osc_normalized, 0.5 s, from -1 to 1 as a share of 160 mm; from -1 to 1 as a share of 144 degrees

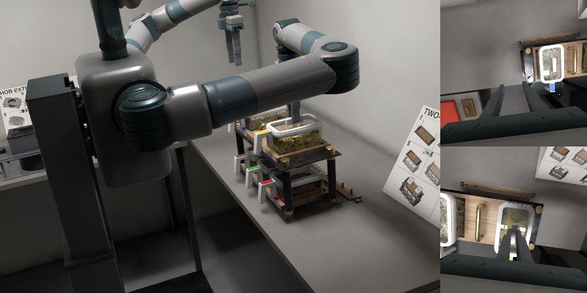R 552 85 293, 0 0 -100, 1 -100 0, 13. L 522 488 400, -1 0 -100, 1 -100 0, 50. Base. Camera -51 -1194 820, 25 89 -39, 94 -32 -12

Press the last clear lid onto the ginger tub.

[-0.016, 0.004, -0.043, 0.000, 0.000, 0.000, 0.22, 0.000, 0.001, 0.003, 0.000, 0.000, 0.000, 0.22, 0.000, 0.000, 0.000]
